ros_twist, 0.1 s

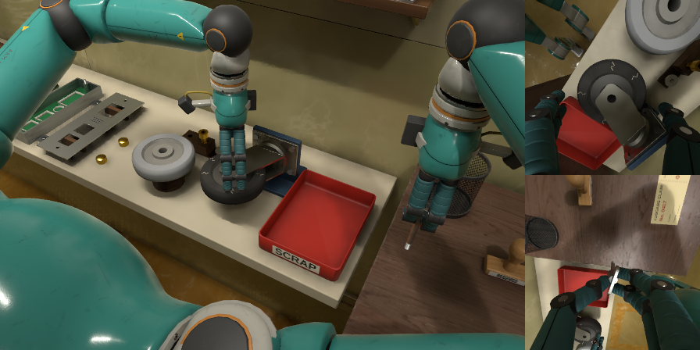R 391 -318 227, 1 1 -100, -98 -21 -1, 2, tips 0 -11 145, 12 12 146, -12 4 145. L 450 12 124, -1 0 -100, 80 60 -1, 126, tips 0 75 145, 12 -74 147, -12 -74 147. Base. Camera -20 -330 624, 63 37 -69, 52 -86 1

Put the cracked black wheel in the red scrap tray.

right_twist: {linear: {x: 0.000, y: 0.000, z: 0.000}, angular: {x: 0.00, y: 0.00, z: 0.00}}
right_gripper: {position: 0.000}
right_thumb: {thumb_x: 0.000, thumb_y: 0.000, thumb_z: 0.000}
right_index: {index_x: 0.000, index_y: 0.000, index_z: 0.000}
right_middle: {middle_x: 0.000, middle_y: 0.000, middle_z: 0.000}
left_twist: {linear: {x: -0.002, y: -0.001, z: -0.060}, angular: {x: 0.00, y: 0.00, z: 0.00}}
left_gripper: {position: 0.126}
left_thumb: {thumb_x: 0.000, thumb_y: 0.000, thumb_z: 0.000}
left_index: {index_x: 0.000, index_y: 0.000, index_z: 0.000}
left_middle: {middle_x: 0.000, middle_y: 0.000, middle_z: 0.000}
cmd_vel: {linear: {x: 0.000, y: 0.000}, angular: {z: 0.00}}
